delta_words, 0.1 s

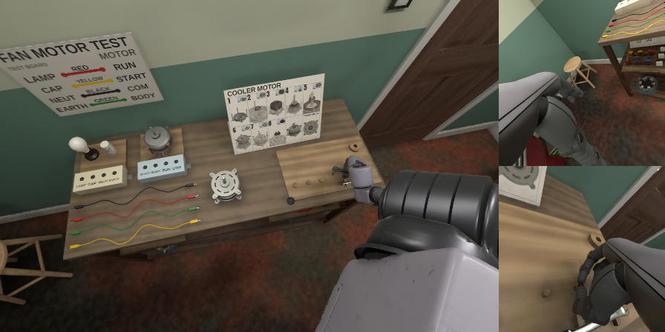R 426 934 409, 0 100 0, 46 0 89, 0, tips 16 35 108, 22 55 110, 5 44 69, -11 40 62, -27 38 56. L -314 756 -351, 0 100 0, 91 0 -42, 96, tips 15 12 123, 26 -105 124, 5 -106 125, -16 -106 122, -40 -102 103. Base. Head -57 65. Camera 953, 0 91 42, 100 0 0

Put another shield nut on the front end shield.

R down 1 open 1t501503499i500496498m500500498r500501499l500501499 L right 0t500500500i500500500m500500500 B500500500
